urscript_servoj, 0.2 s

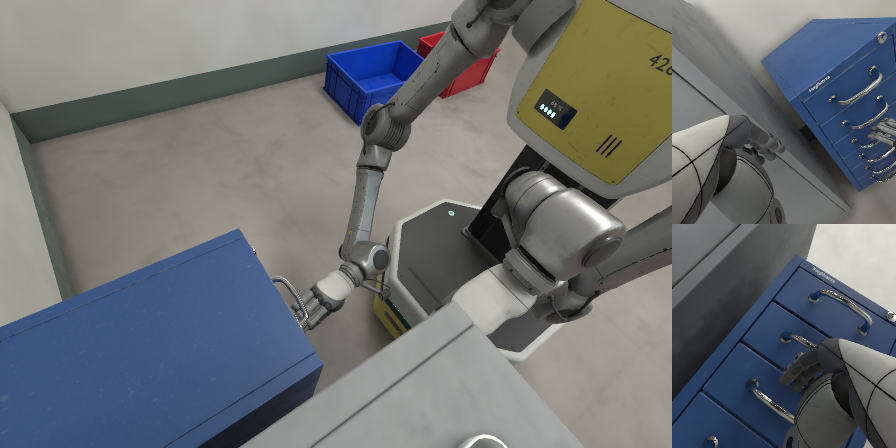R joints 14 22 -61 64 -96 -48 138, 578 -75 363, 75 14 -65, 64 12 76, 76, tips 11 5 134, 25 97 136, 6 98 136, -11 98 132. L joints 13 -7 -27 135 -20 -114 18, 472 118 644, 0 0 -100, -100 0 0, 104, tips 9 10 133, 25 -112 135, 6 -113 135, -11 -113 131. Torso joints 449. Camera 782 161 1160, -43 -44 -79, -82 56 13
servoj([0.2474, 0.3895, -1.0672, 1.1157, -1.6818, -0.8324, 2.4150]) # right
rq_move(69) # right
set_thumb([0.011, 0.005, 0.134]) # right
set_index([0.025, 0.097, 0.136]) # right
set_middle([0.006, 0.098, 0.136]) # right
set_ring([-0.011, 0.098, 0.132]) # right
servoj([0.2186, -0.1146, -0.4755, 2.3572, -0.3537, -1.9972, 0.3062]) # left
rq_move(0) # left
set_thumb([0.009, 0.010, 0.133]) # left
set_index([0.025, -0.112, 0.135]) # left
set_middle([0.006, -0.113, 0.135]) # left
set_ring([-0.011, -0.113, 0.131]) # left
set_torso([0.449])

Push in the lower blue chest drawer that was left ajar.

servoj([0.1590, 0.4413, -1.0585, 1.2813, -1.6620, -0.8460, 2.3119]) # right
rq_move(28) # right
set_thumb([0.010, -0.004, 0.134]) # right
set_index([0.025, 0.106, 0.136]) # right
set_middle([0.006, 0.106, 0.136]) # right
set_ring([-0.012, 0.106, 0.131]) # right
